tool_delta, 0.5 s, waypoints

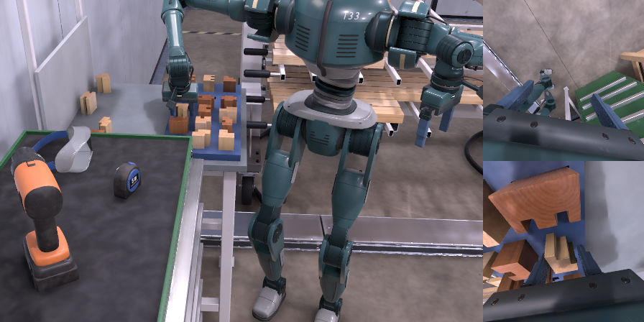R -162 780 1586, 0 91 42, -100 0 0, 52. L 489 592 1136, 0 100 0, -71 0 -71, 110. Base. Camera 825, 2 52 85, 100 -4 0

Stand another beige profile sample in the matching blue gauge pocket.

R485500468500500500500 L500501499 B500500500
